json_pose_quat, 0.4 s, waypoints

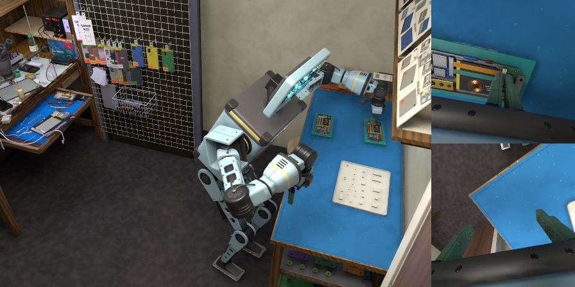R 389 -212 1057, 0 0 -100, 0 100 0, 110. L 386 663 894, 0 0 -100, -42 91 0, 6. Base. Camera 850 -1358 2329, -47 60 -65, 79 61 0
{"right": {"position": [0.389, -0.212, 1.057], "rotation": [0.001, 0.000, 1.000, 0.000], "gripper": 0.110}, "left": {"position": [0.386, 0.663, 0.894], "rotation": [0.002, 0.214, -0.977, -0.001], "gripper": 0.006}, "base": [0.000, 0.000, 0.000]}

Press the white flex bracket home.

{"left": {"position": [0.387, 0.664, 0.892], "gripper": 0.000}, "base": [0.000, 0.000, -0.001]}
